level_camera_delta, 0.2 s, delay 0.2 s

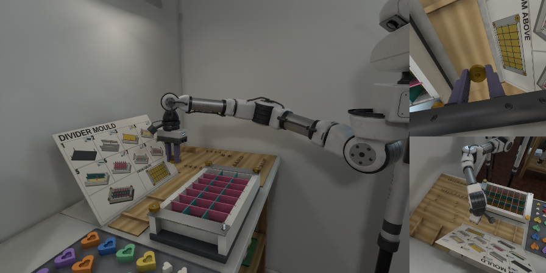R -131 292 826, -1 100 0, -86 0 52, 27. Base. Camera 397, -1 24 97, 100 3 0

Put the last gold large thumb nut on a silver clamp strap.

R511481473500466500494
